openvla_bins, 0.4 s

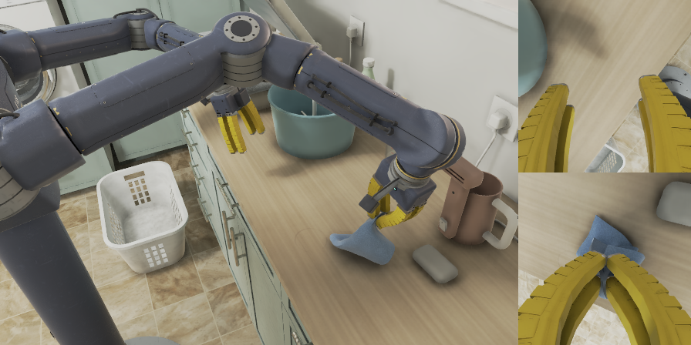R 246 90 855, -8 59 80, 51 72 -48, 0. L -29 -84 1139, 35 81 47, -49 58 -65, 76. Camera 740, -7 -78 -63

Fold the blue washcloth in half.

128 128 128 128 128 128 0 173 170 83 118 147 123 34
